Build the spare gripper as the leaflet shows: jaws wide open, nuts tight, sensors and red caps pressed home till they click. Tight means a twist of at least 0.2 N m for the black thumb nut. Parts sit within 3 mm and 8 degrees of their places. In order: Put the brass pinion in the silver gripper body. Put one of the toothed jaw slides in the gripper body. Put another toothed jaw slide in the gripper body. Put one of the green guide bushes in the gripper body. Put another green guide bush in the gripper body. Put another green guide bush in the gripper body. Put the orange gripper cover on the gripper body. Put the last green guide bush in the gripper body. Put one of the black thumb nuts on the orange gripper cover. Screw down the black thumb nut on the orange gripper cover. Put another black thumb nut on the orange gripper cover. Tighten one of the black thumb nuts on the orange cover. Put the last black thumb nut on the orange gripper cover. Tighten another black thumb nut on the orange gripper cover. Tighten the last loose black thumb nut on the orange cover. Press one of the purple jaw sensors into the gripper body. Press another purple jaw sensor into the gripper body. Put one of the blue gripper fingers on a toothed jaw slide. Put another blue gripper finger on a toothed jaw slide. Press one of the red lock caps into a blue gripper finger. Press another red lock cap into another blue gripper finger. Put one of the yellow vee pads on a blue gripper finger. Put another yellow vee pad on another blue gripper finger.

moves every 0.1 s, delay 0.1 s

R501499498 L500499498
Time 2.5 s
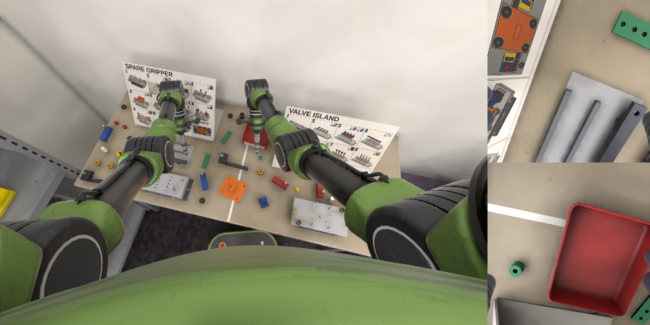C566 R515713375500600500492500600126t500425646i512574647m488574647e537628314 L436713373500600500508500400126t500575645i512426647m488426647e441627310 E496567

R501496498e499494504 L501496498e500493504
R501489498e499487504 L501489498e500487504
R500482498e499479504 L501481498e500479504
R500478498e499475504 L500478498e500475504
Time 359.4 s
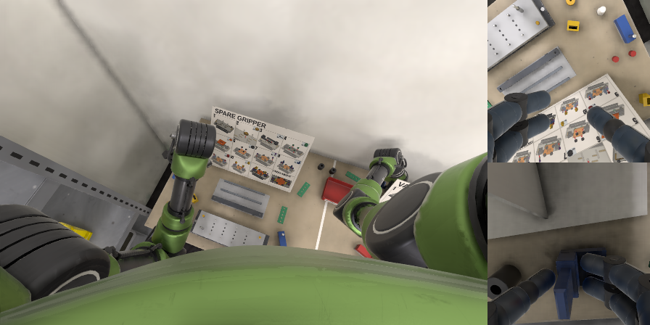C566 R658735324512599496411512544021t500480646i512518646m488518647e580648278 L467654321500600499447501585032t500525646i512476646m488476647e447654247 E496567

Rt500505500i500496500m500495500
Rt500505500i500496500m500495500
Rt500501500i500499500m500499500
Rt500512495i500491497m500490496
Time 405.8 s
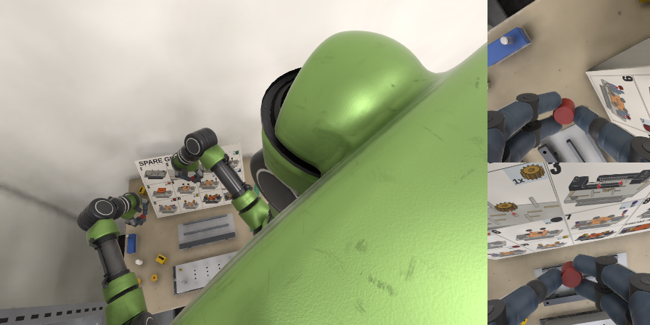C559 R454683344499600500599501511008t500487645i512513646m488511646e526656285 L406705314499600501542500591008t500512645i512485646m488488646e444650224 E445559

L536487502499519499500
hold
hold
hold
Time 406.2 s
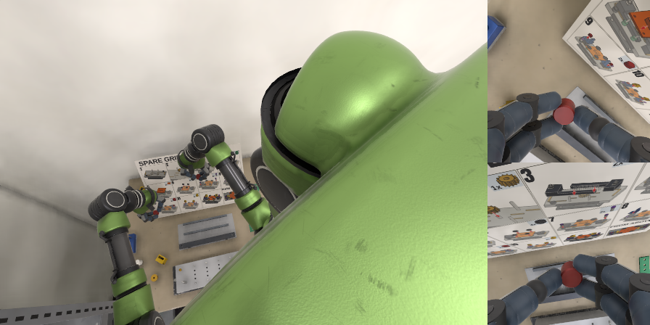C559 R458681345499600500599501512008t500487645i512513646m488511646e526656284 L419699316499600500565500576008t500512645i512485646m488488646e446650225 E445559

hold
hold
Lt500490496i500510496 B498498495
B494494486
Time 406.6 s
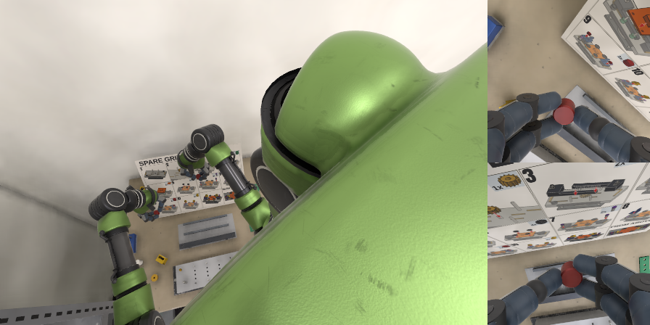C559 R458681345500600500599500512008t500487645i512513646m488511646e526656284 L419699316500600500565500576008t500512645i512485646m488488646e446650225 E445559

B489490477
B485487468
B480483459
B476480450
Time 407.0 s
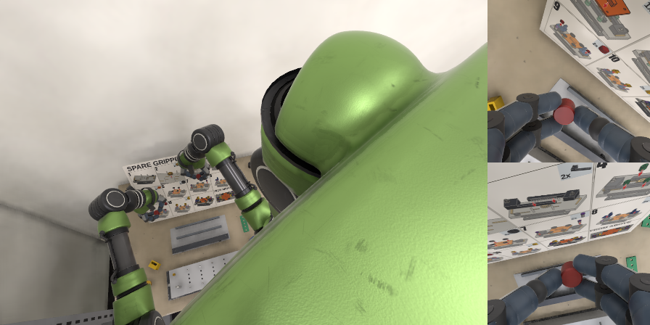C559 R459681345500600500599500512008t500487645i512513646m488511646e528656284 L420699316501600500565500576008t500512645i512485646m488488646e448650225 E445559

B473477443
B470475437
B467473431
B465472427
